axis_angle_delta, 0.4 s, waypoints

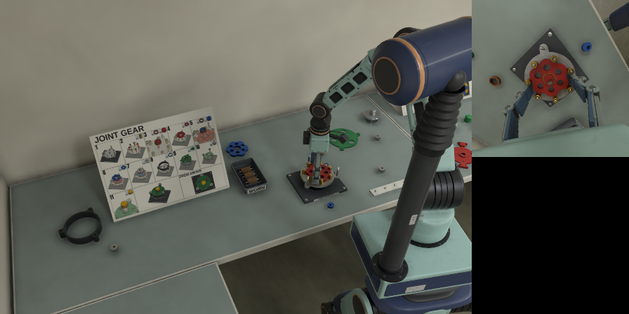R 449 157 67, 1 0 -100, -97 25 -1, 91. Base. Camera -697 600 1224, 73 -10 -67, -16 -99 -2

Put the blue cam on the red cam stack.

position: -0.8 -0.2 5.1; rotation: 0.00 -0.02 -1.00 6.1
base: 0.0 0.0 0.0
